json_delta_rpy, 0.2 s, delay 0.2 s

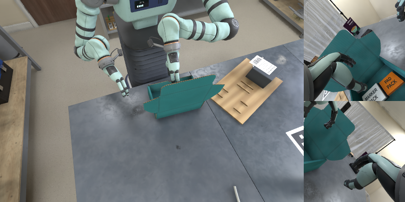R 444 -238 932, 46 8 -88, 87 17 47, 40, tips 12 13 104, 18 66 105, 3 65 105. L 468 -33 949, 17 0 -99, -98 13 -17, 63, tips 12 -2 104, 18 -77 105, 3 -77 106. Base. Camera 811 -233 1483, -45 14 -88, 33 94 -2

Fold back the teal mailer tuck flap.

{"right": {"position": {"x": 0.0, "y": 0.4, "z": 0.1}}, "left": {"position": {"x": 9.4, "y": 10.8, "z": 36.9}, "rotation": {"roll": -0.9, "pitch": -3.5, "yaw": -1.4}}}
